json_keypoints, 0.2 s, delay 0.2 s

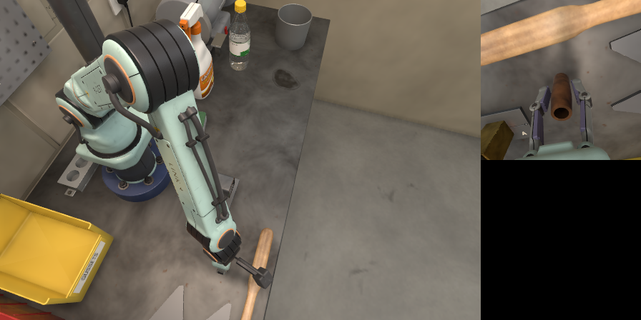R 290 -151 38, 0 0 -100, -1 -100 0, 33. Camera 332 -220 654, -12 45 -88, 96 29 2
{"arm": {"points": [290.0, -150.7, 158.1, 290.5, -124.1, 38.2, 289.8, -177.0, 38.1]}}

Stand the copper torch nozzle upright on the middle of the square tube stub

{"arm": {"points": [290.0, -150.7, 158.8, 290.4, -135.2, 38.8, 290.0, -165.9, 38.8]}}
